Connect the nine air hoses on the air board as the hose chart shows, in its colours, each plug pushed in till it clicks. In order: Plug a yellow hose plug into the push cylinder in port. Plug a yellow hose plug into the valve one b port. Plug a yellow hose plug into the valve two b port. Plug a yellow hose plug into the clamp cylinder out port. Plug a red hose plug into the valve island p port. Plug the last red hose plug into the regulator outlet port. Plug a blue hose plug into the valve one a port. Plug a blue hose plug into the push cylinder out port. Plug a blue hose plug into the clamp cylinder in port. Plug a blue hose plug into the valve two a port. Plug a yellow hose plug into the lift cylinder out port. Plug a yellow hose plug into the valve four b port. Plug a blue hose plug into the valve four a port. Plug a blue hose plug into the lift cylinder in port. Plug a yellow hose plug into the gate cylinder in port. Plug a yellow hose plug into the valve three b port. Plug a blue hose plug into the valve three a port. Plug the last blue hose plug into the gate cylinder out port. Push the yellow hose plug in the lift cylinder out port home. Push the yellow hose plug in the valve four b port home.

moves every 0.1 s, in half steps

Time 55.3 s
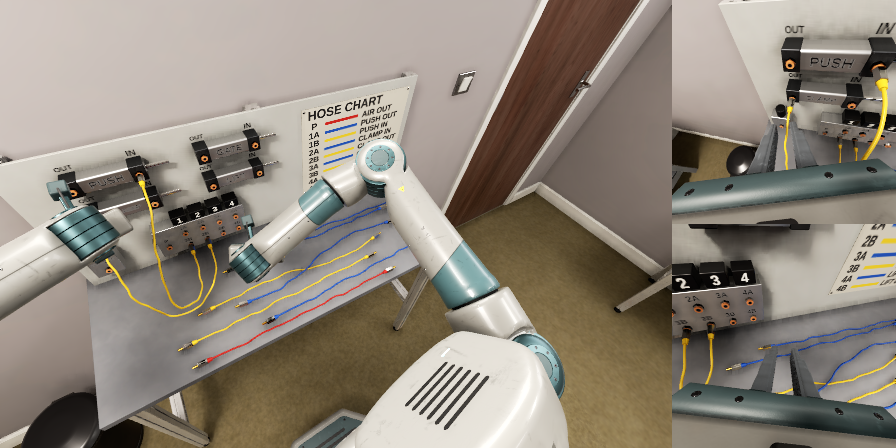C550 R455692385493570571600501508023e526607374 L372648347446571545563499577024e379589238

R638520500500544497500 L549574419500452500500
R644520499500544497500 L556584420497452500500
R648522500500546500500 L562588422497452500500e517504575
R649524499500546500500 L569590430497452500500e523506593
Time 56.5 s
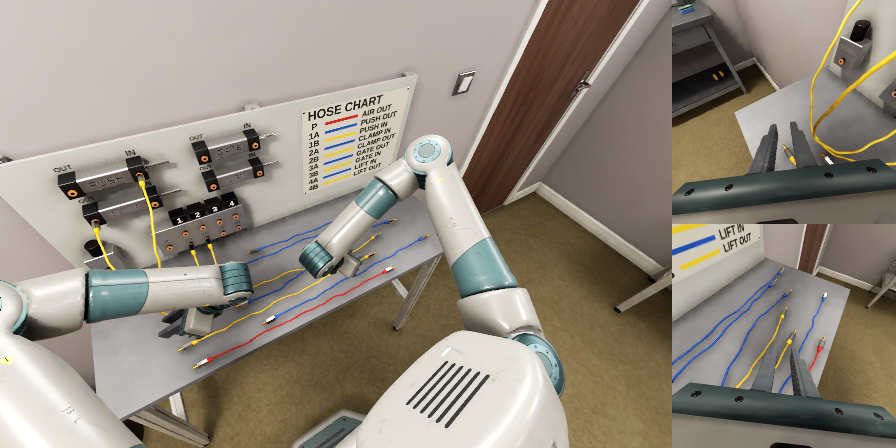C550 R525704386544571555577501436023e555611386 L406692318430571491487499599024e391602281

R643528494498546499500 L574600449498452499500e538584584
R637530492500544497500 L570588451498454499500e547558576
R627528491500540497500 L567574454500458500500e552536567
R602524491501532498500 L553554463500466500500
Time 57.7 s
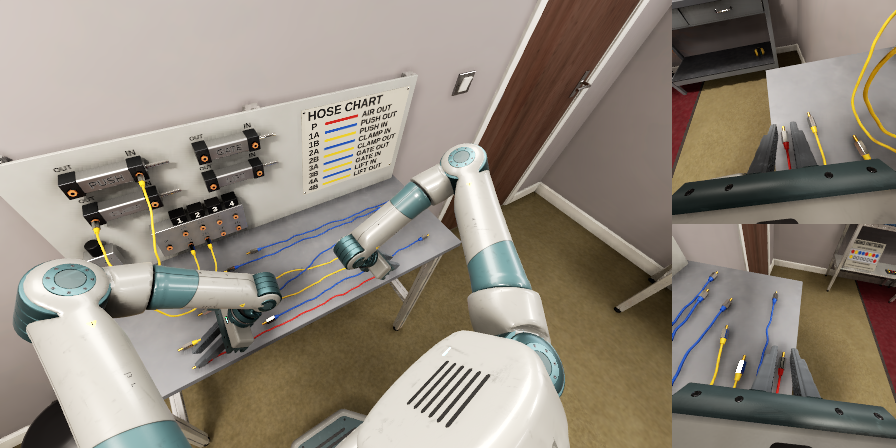C550 R554711386560571538554500416023e579618389 L421711309437571468454500589024e401615298

hold
R497498498e490496500 L497498498
hold
hold
hold
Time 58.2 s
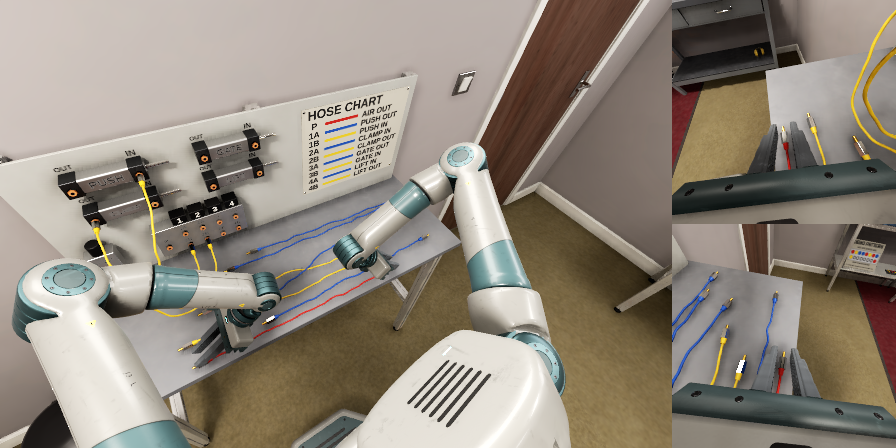C550 R553711386560571538554500416023e579617389 L421711309437571468455500589024e401615298

hold
R499512494500504500500 L501512496500496500500
R498524493500506500500 L502524494500492500500
R496536492500508500500 L501536493500490500500
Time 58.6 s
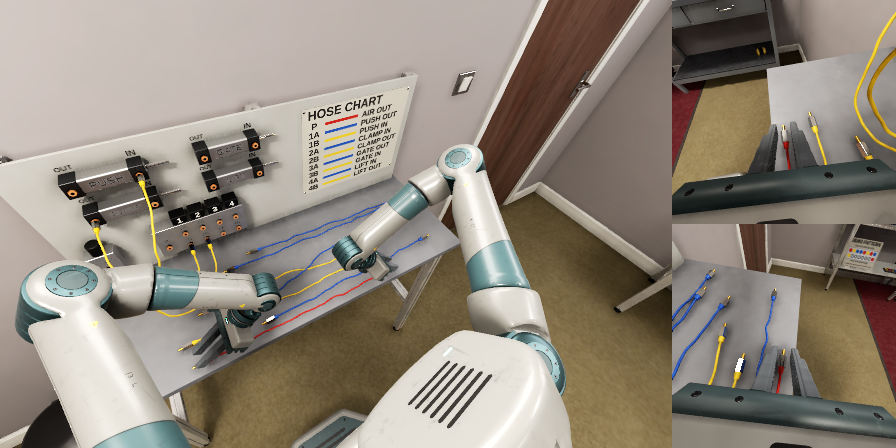C550 R553713385560571537552500415023e578618389 L421713308438571467452500588024e401617298

R498538493500506500500 L499540494500492500500
R499536494 L499538494
R501532496 L501532493
L501520496
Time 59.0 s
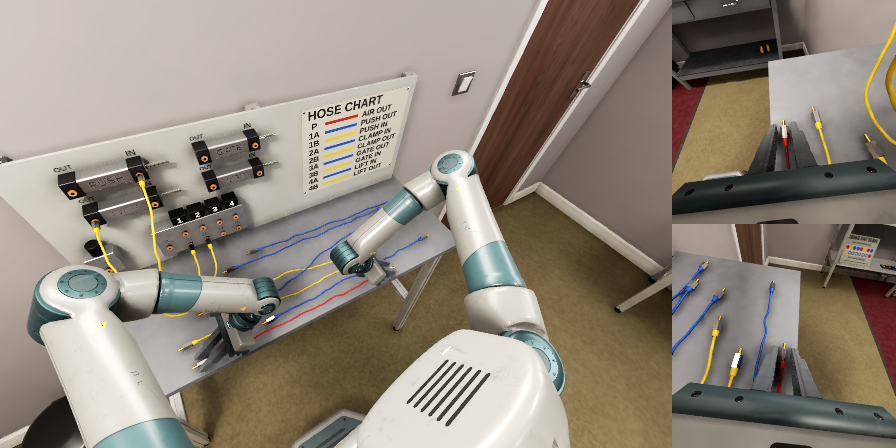C550 R553719385561570536550500413023e576623390 L421719308439571465450500587024e401622299

hold
R501504498
hold
hold
R501504498500500500477 L501504498501500498476
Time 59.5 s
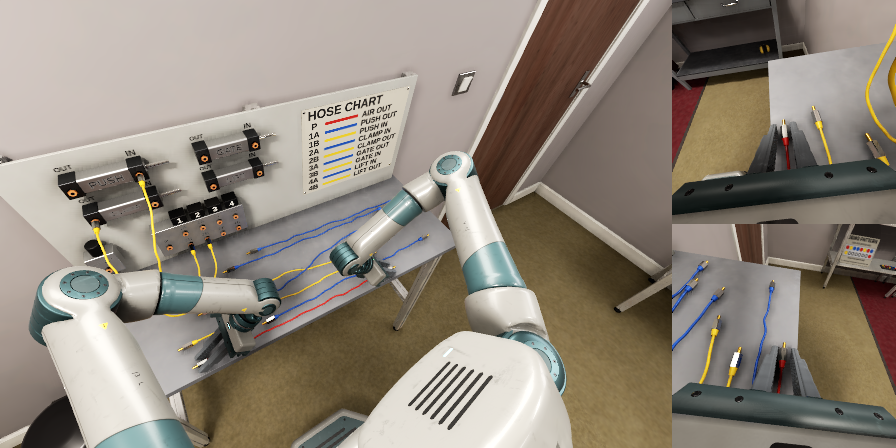C550 R553719385562570536550500413023e575624390 L421719308438570465450500587024e401623300

hold
hold
hold
R498494499 L501492498
R497476498 L504472501
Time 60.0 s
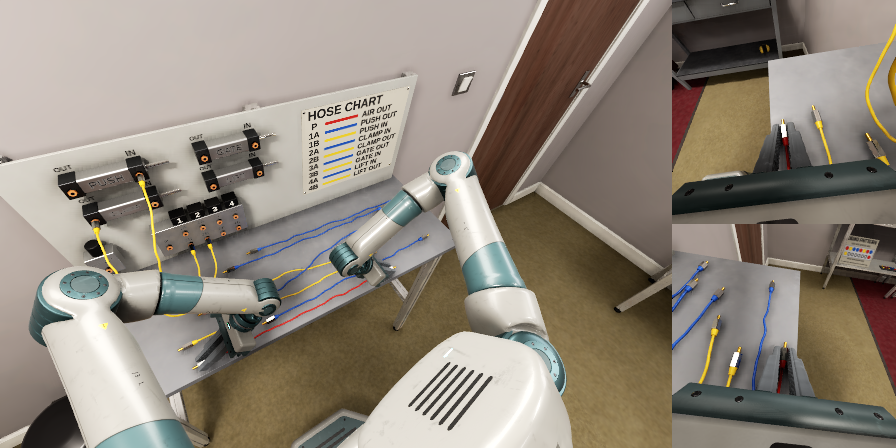C550 R553719384562570536550500413014e575624390 L421719308439571465450500587014e401623300

R487444500499496502500 L503438505501506498500
R475408506499488502500 L501402506503514500500
R463402508500482500500e492428488 L493392505502522501500
R457418506502478501500 L482408506503522502500
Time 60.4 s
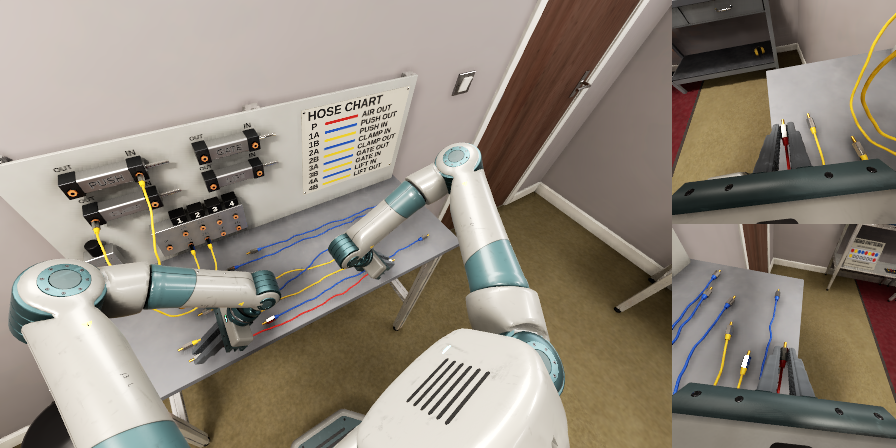C550 R550708385559571539555500416014e576616389 L421707309437572470456499590014e400613297

R461446504503482500500 L478438505500518503500
R473472502 L481466505
hold
hold
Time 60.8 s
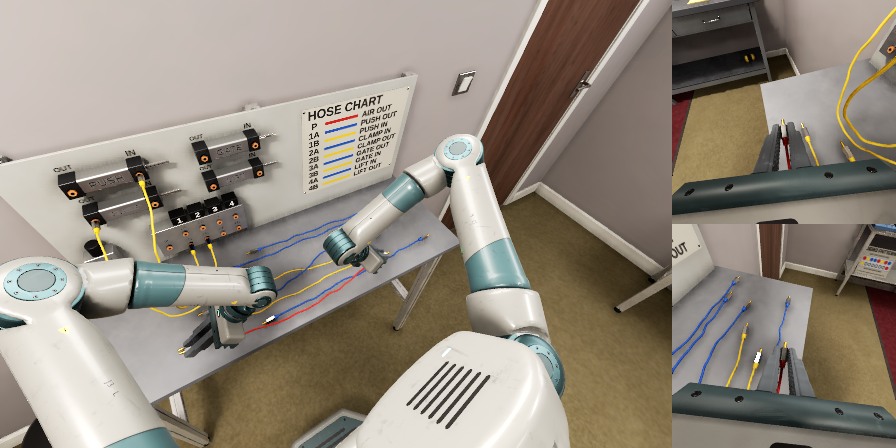C550 R544702386556570544561501421014e573611388 L418699310434571475463498593014e399607293

hold
hold
hold
hold
hold
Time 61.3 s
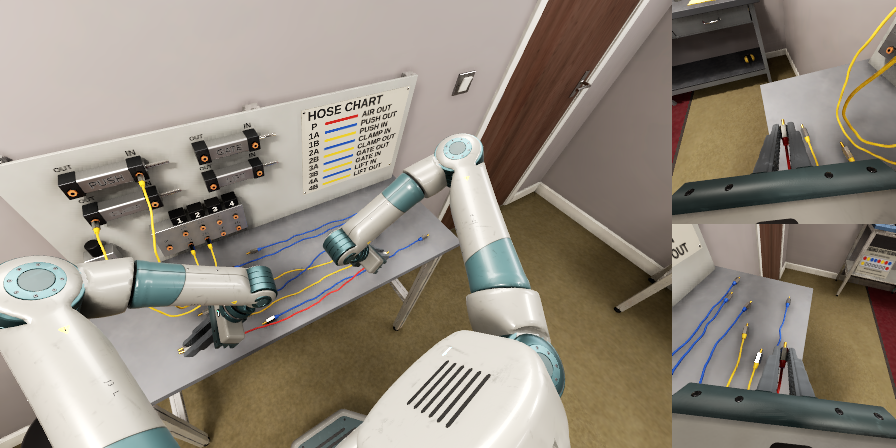C550 R544702386556570544561501421014e573610388 L418699310434571475463498593014e399607293

L501500496
hold
hold
hold
R483490496500494500500 L488486503501506498500
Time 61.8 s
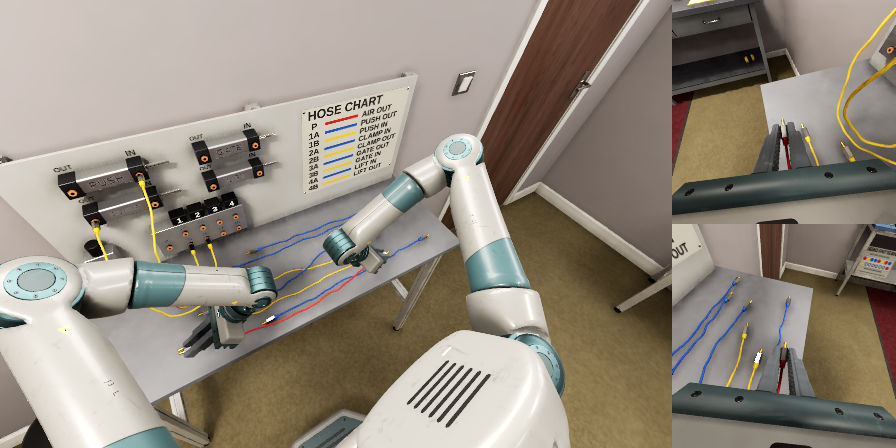C550 R544702386556570544561501421014e573611388 L418699310434571475463498593014e399607293

R461480494502486501500 L471472508503512500500e486472473
R428468488505474504500 L445452515503522500500
R397462482508466506500 L423436520504530501500
R375460477508462509500 L407428523504534501500
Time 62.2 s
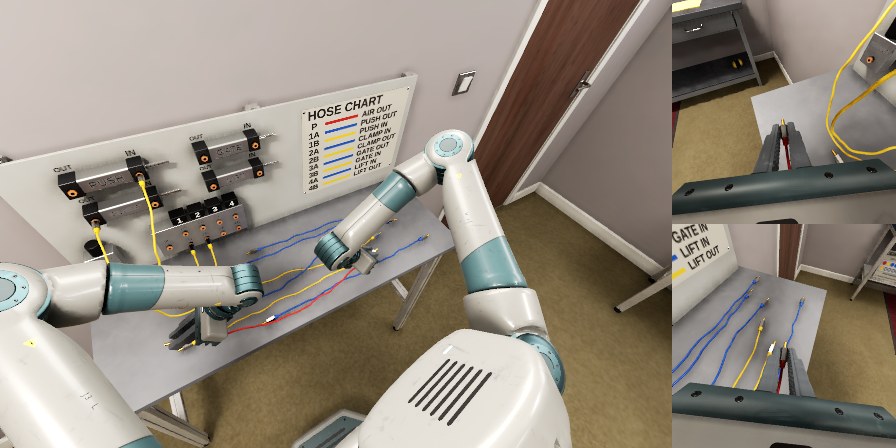C550 R532697385547570553572504430014e566608387 L409692313432571484475497597014e395601286

R363462475508460509500e397452469 L403428525506534502500
R359466475507458511500e393440458 L406430525506536502500
R358468476508458512500e397448456 L412430524508536503500
R359472472507458513500e410468462 L419430525509538502500
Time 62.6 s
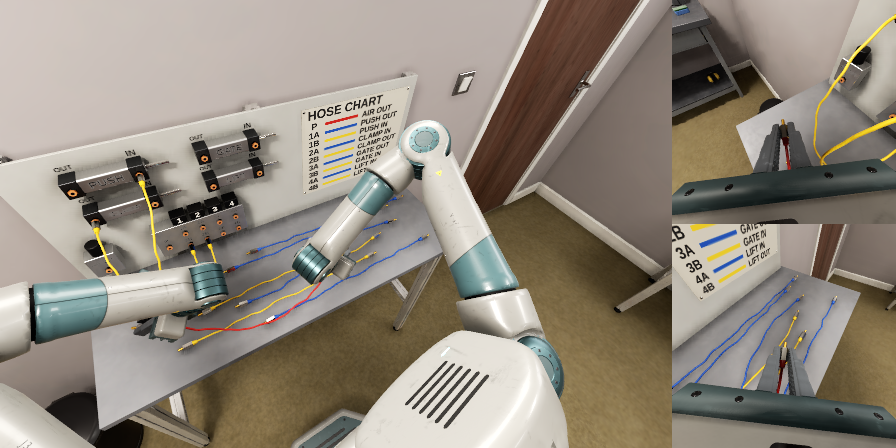C550 R509692380530570565585511449014e549599381 L393681317430571501495493600014e387593268

R360474470507458513500e422480466 L424434524509540502500
R360476470506456515500e432486469 L430438524509540502500
R360474470506456515500e441488471 L434440522510540500500e455512374
R361474469506456515500e448490472 L441442519511540499500e453534373
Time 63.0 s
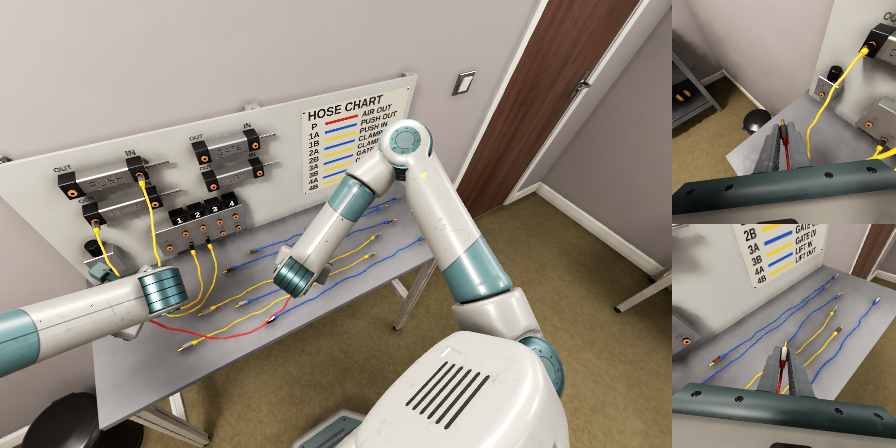C550 R486688375508569572594519471014e536596375 L382671321432571520517489598014e380591248

R361472466503456515500e453492473 L447446519511540499500
R361472463503456515500e459490475 L451448517511540499500
R360470460500456516500e466506485 L458450518511540499500
R363470460500456516500e469512488 L465456518512540497500
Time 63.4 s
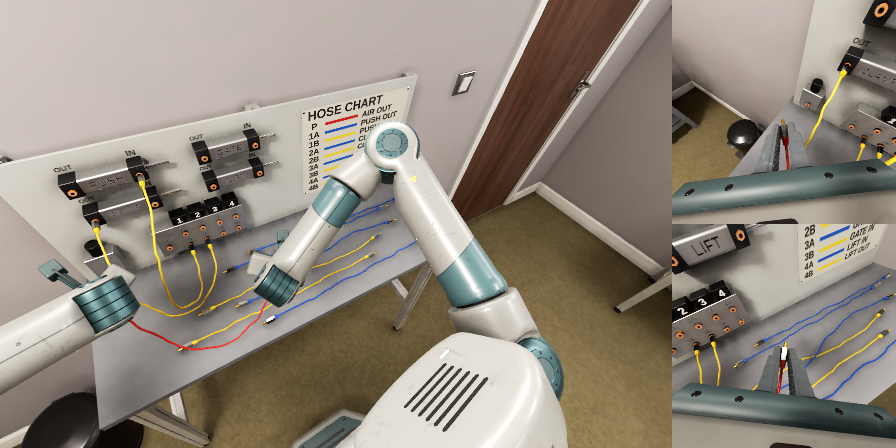C550 R463684369485568572596527494014e529595370 L373663323440570538538483591014e374597227

R364468458500454516500e475510490 L473462517511540496500
R363466457500454516500e474508487 L480470515511540496500
R363462454499454514500 L487476513511540493500
R361464456497456513500 L495482509511540493500
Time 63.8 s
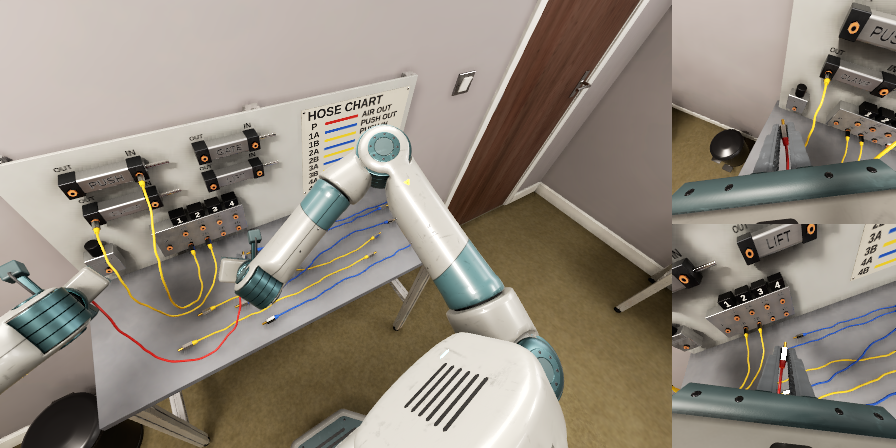C550 R440678362463566565592534518014e524596368 L369659326453569555557476579014e372603212

R360468460497456513500 L501484508512540492500
R361480469497458513500 L507488508512540492500
R364494478497460510500 L511492509512540489500
R372518500497466508500 L512494507513540487500
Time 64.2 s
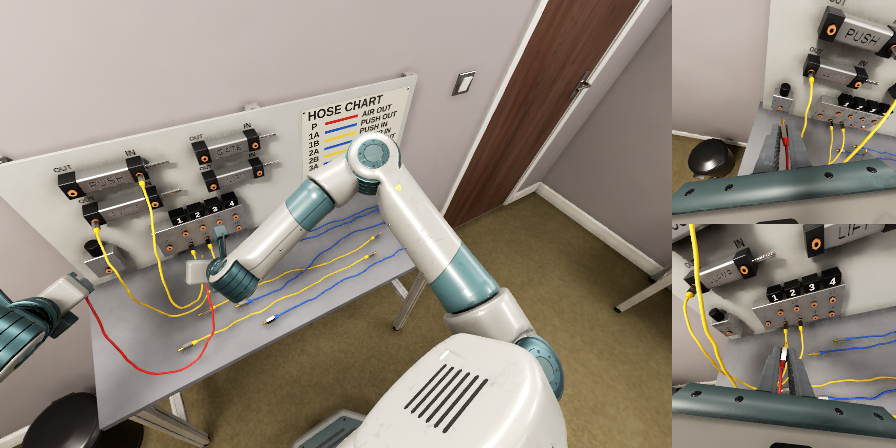C550 R417676357446565554584539537014e519599366 L370658327471568567571469563014e372611200

R382538523498474506500e463560498 L512496504511536486500
R395560544499482504500e460568496 L510496503510530487500
R410574559 L509494502507522491500
R423580561502494501500 L507494501505514494500
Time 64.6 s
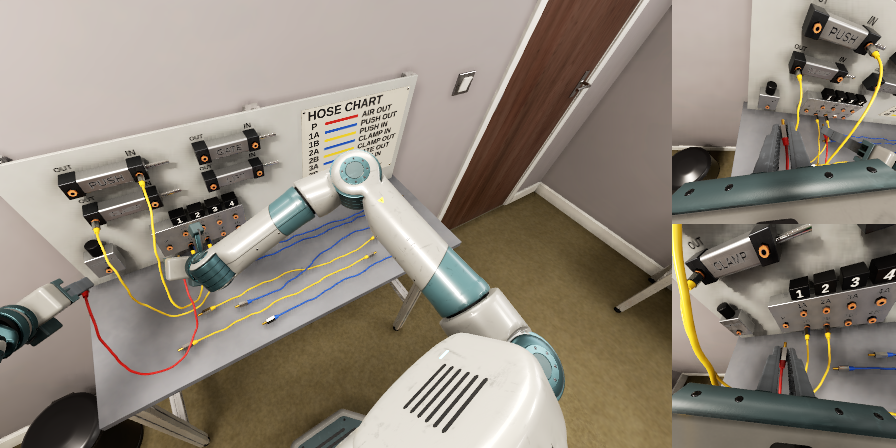C550 R400685363440564547579541545014e513608365 L371657328487565574578461548014e372617194

R434578557 L507494501504510495500
R451562543
R468544531 L506498499
R485524516
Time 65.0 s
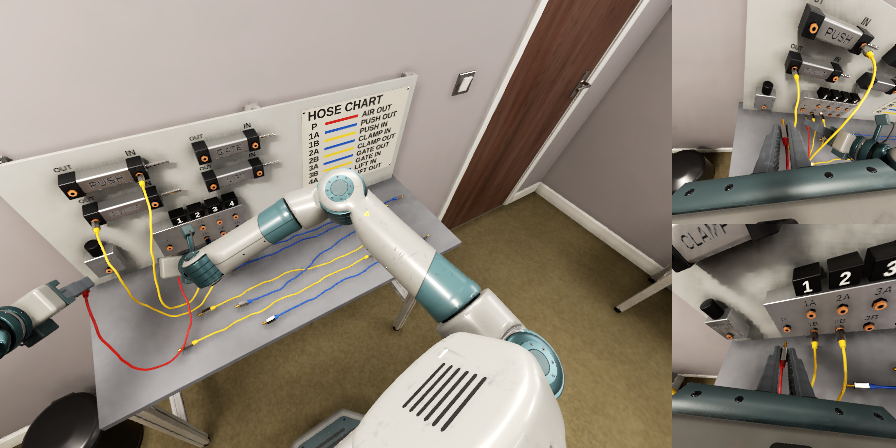C550 R391695370439564547579541546014e507619363 L371657328490565576579459545014e373618192

hold
R502502504
hold
hold
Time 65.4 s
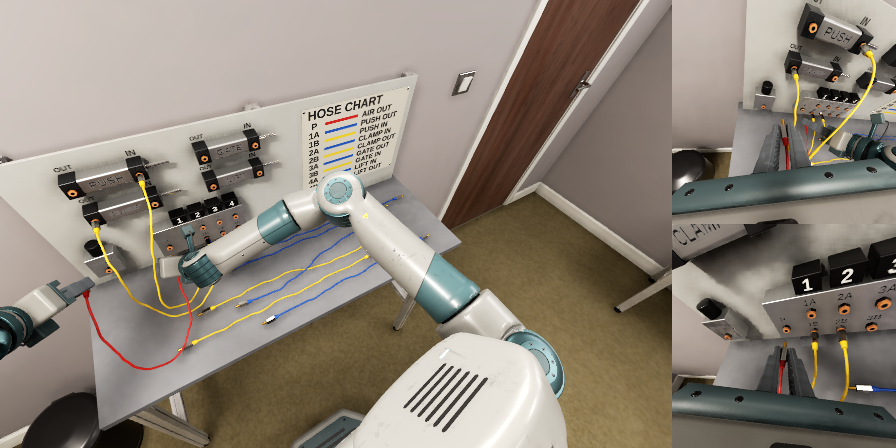C550 R390696370439564547579541546014e507620363 L371657328490565576579459545014e373618192

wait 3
R506496499 L506496499
R507496501 L507494501
hold
hold
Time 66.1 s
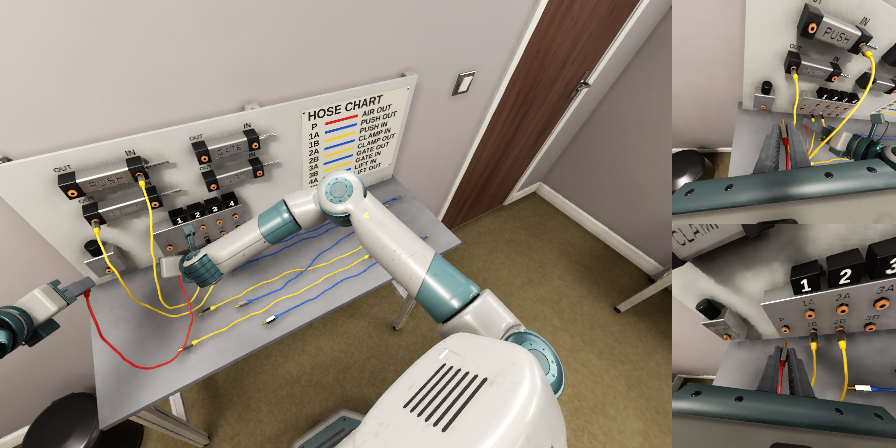C550 R391696371439564547579541546014e507620363 L372657328490565576579459545014e373617193

hold
hold
R494496508498500499500
R488496518
R484496526
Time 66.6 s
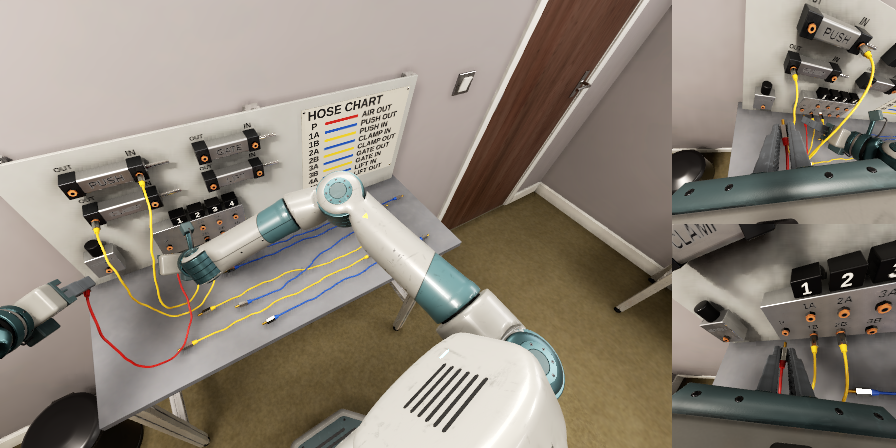C550 R390696372440565547579540546014e507620363 L372657328490565576579459545014e373617193

R484496526
R488496521
R493496518
R494498513
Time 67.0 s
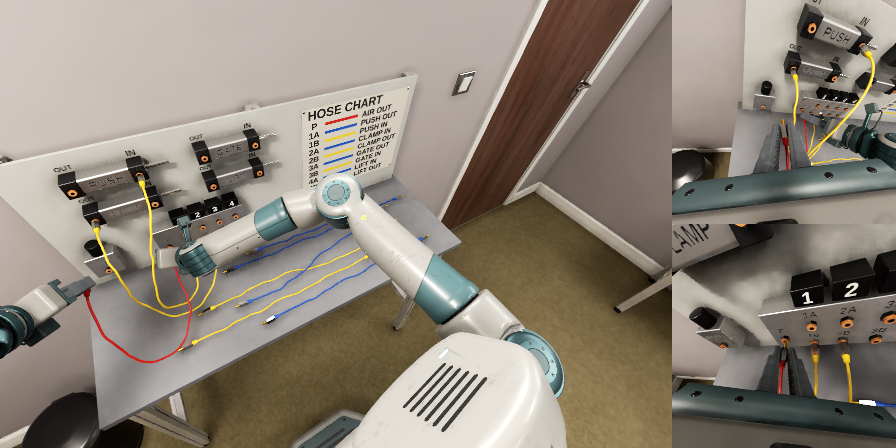C550 R387696376440565547579541546014e506621362 L372657328490565576579459545014e373617193

R496498512
hold
R499496507
L503498500
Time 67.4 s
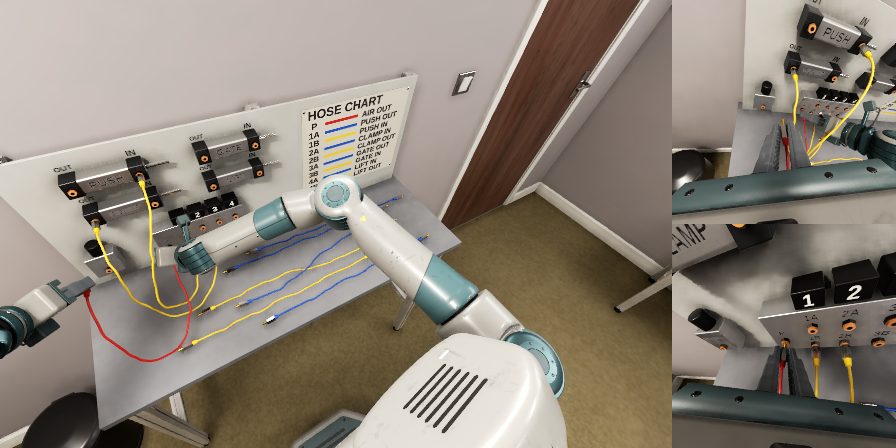C550 R386696377440565546579541546014e505622362 L372657328490565576579459545014e373617193

hold
hold
R498496512
R494496521
R490496525
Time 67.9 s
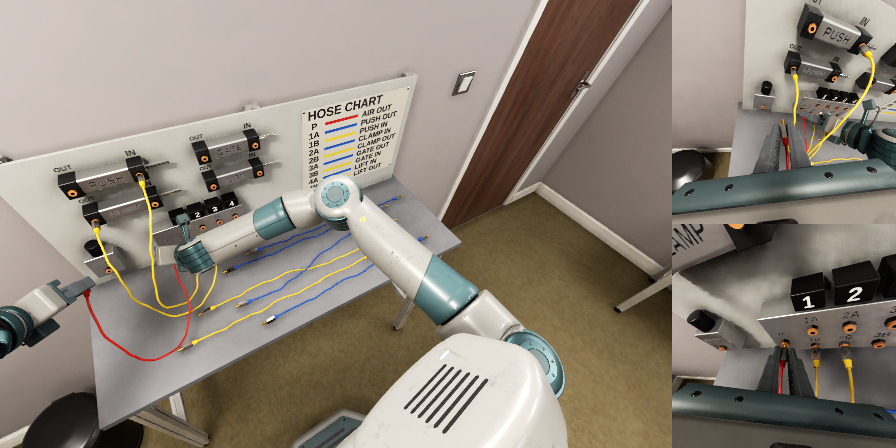C550 R386696378440565546579541546014e505622362 L372657328490565576579459545014e373617193

R490496525
R490496525
hold
hold
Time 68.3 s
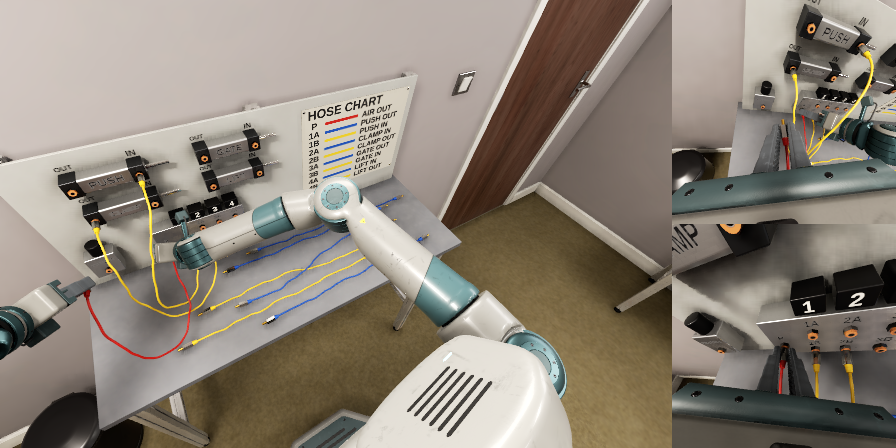C550 R385696379440566546579540546014e505623362 L372657328490565576579459545014e373617193

hold
R497496513
R500496510502502504514
R500496510503502502513
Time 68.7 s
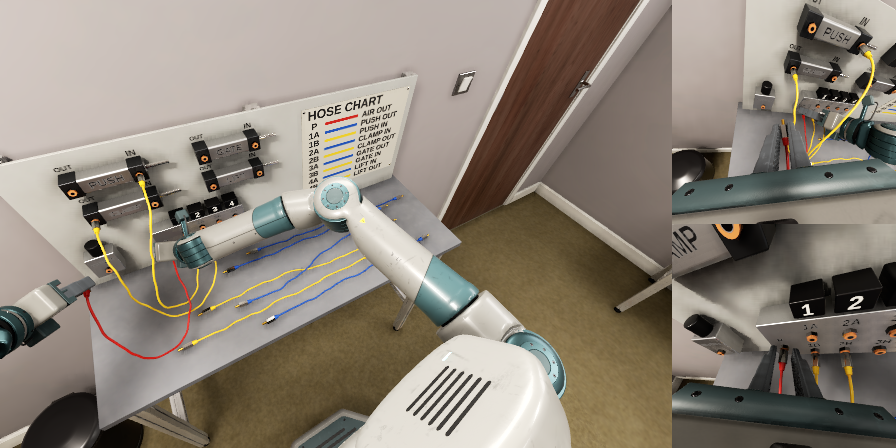C550 R385696381440565546579541545028e505623362 L372657328490565576579459545014e373617193

hold
R507496495502500501500
R508490493
R518480487
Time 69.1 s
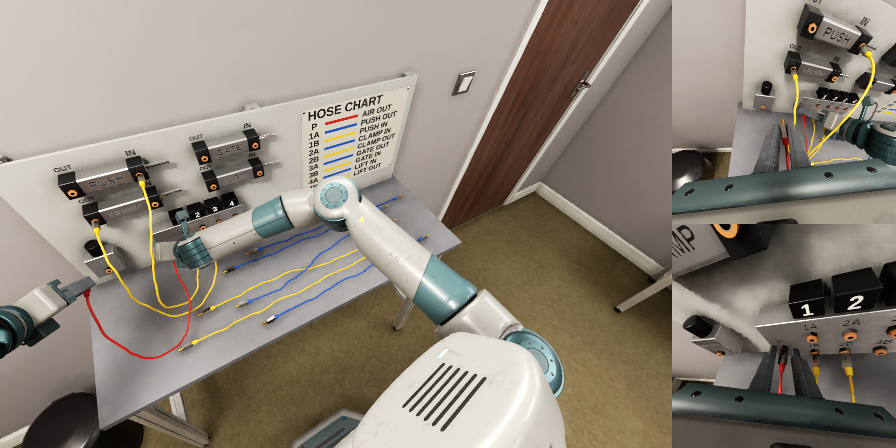C550 R385696380440565547579541546027e505623362 L372657328490565576579459545014e372618193

R529466477502500501500 L503500500
R548446462 L497508500
R563432450 L492516501
R573420443501502498500 L482534503
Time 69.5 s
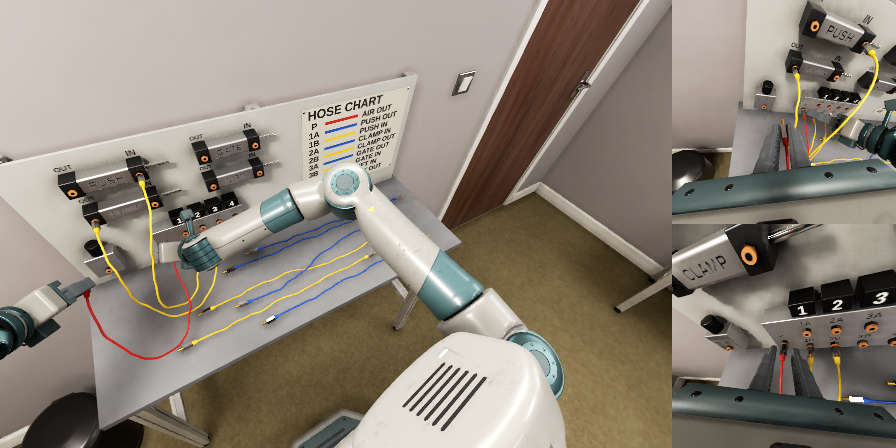C550 R392687375439564547579541546027e509616365 L371659329490565576579459545014e372618193

R579418440502504494500e534416502 L474554507
R575424445503506492500e523416490 L461578510
R570432451504510488500e515420481 L450596514
R570434454507516485500 L450604521
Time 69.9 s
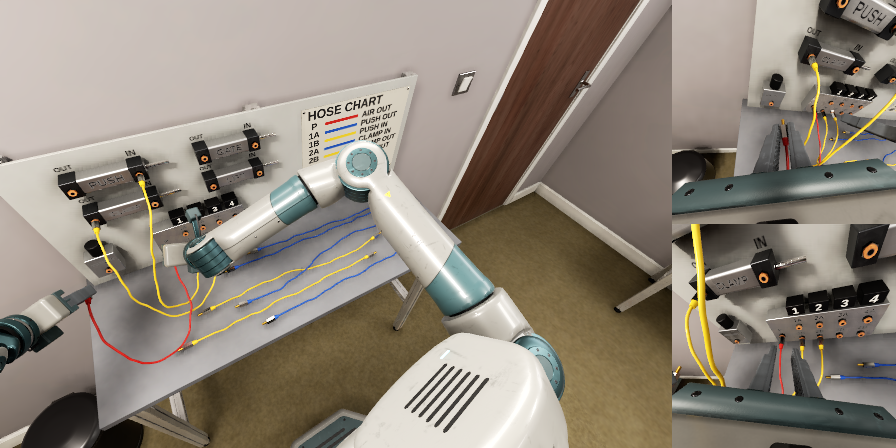C550 R404675366444565551582537544027e515602365 L364672330491565576579459545014e372621194

R578434460508524481500 L454604532e486528543
R591450488508532481500 L463598553e483528566
R601474521505536484500 L474590571
R602498545503538487500 L484580584
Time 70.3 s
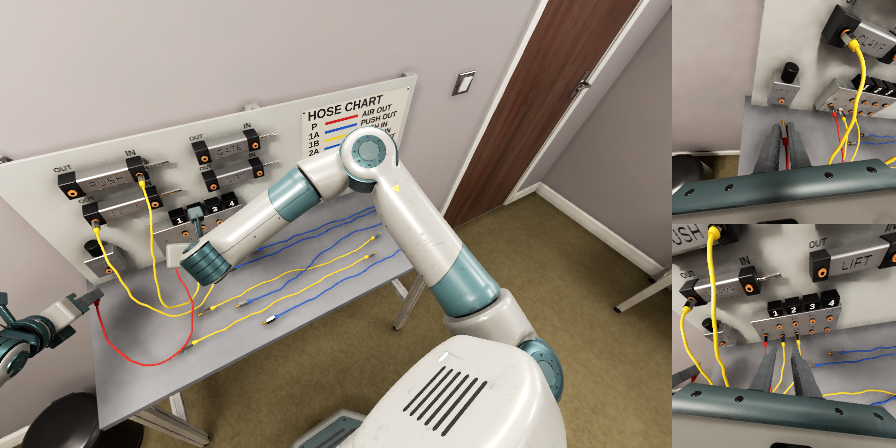C550 R418668365459567562591527531027e516591360 L357688339491565575579459545014e369624204

R596512556500536490500 L491570585
R576512545501530493500 L495552567
R556508529501522496500 L498536544502500501500
R533502513 L500518523
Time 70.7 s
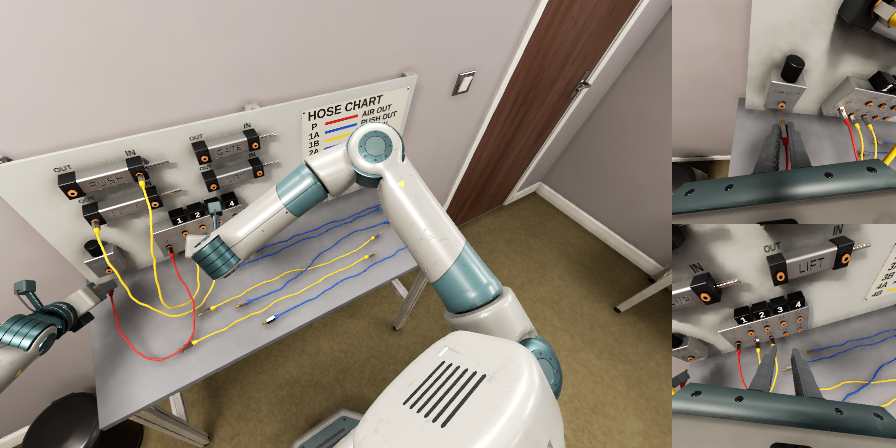C550 R429670372472569567596524516027e519590361 L356697350490565575579459545014e367626217

hold
R509498502
hold
hold
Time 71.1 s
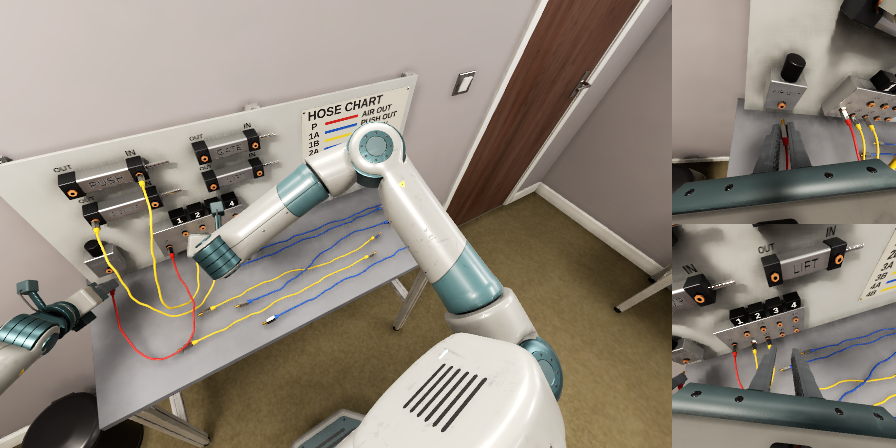C550 R430670373473568568596523515027e519590362 L356698350490565576579459545014e367627219

hold
L496494512
L490494525
L488494531
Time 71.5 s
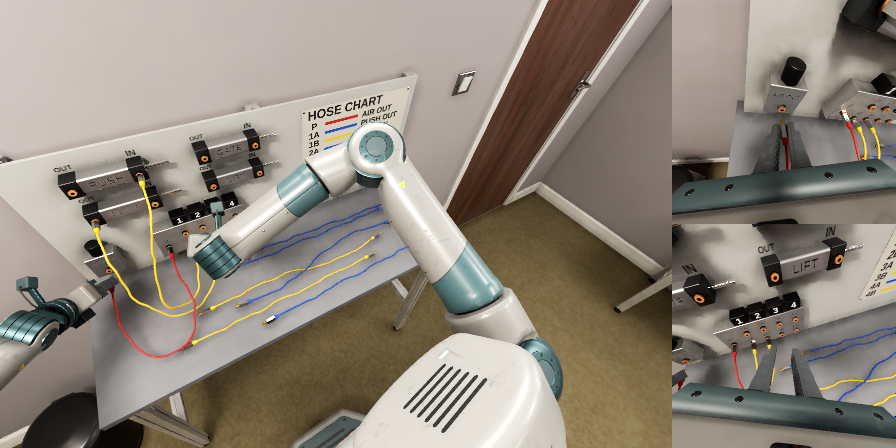C550 R430670373473568568596523515027e519590362 L354698353491565576579459545014e367627220

L488496531
L490498523499500502500
L492498517
L496496512
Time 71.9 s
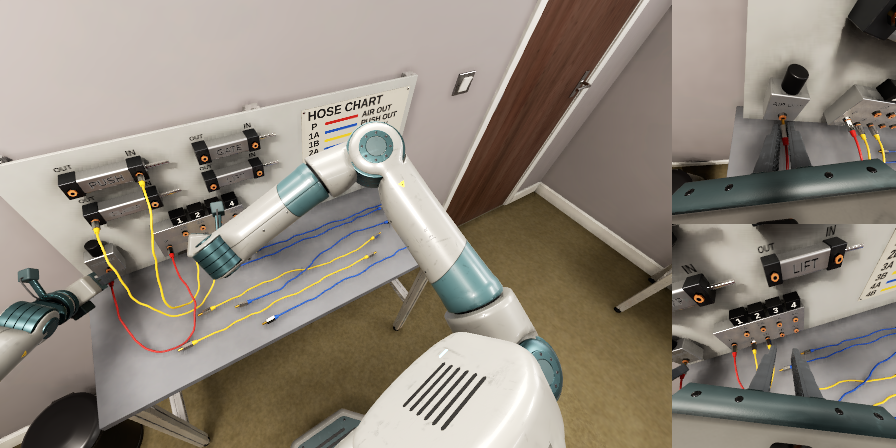C550 R430671373473568568596523515027e519590362 L352698357490565575579459545014e367626225

L497496510e501494524
L499496507
hold
L500498503
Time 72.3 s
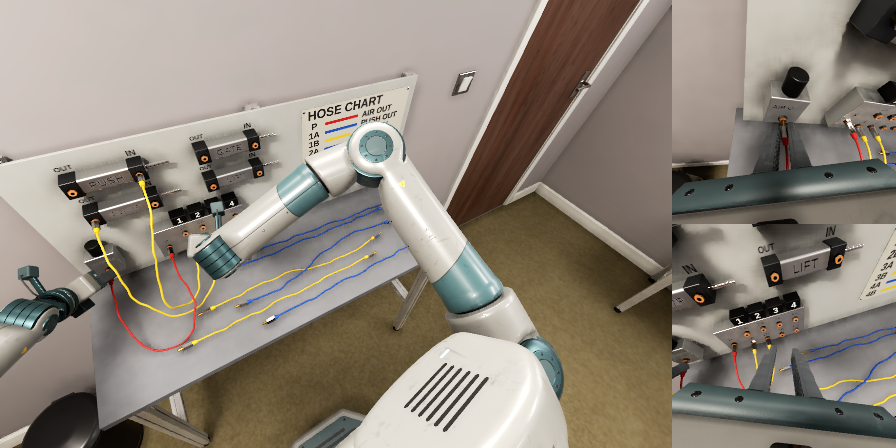C550 R430671373473568568596523515027e519590362 L352698358490565575579459545014e368625227

hold
hold
hold
L497498510
L493498518
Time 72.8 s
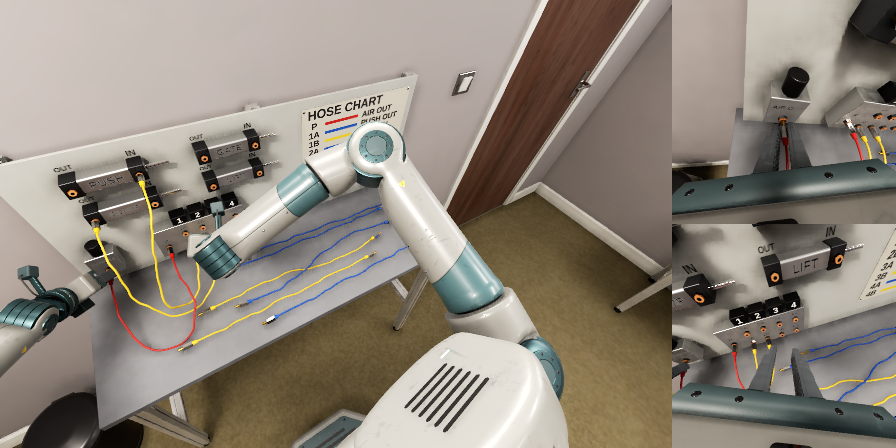C550 R430670373473568568596523515027e519590362 L351698358491565575579459545014e368625227

L488496524
L490496525
L488496524
L492496519
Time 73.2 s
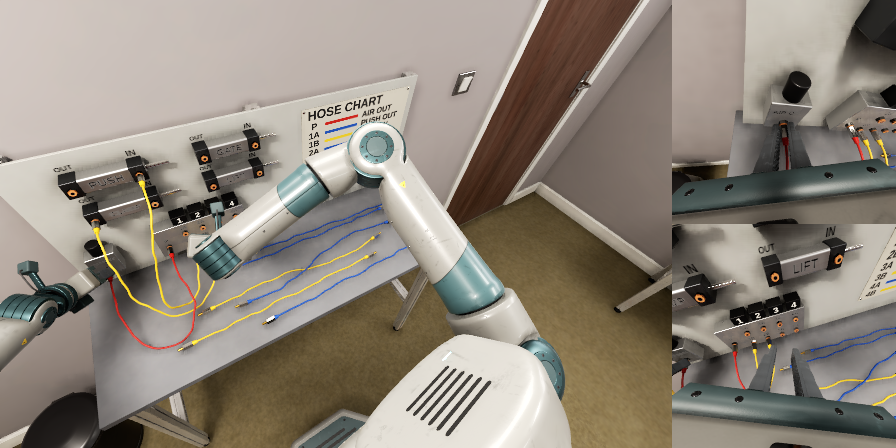C550 R430670372473568568596523515027e519590362 L350698360491566575579459545015e368625230

hold
hold
L496496512
L497496507504498501515
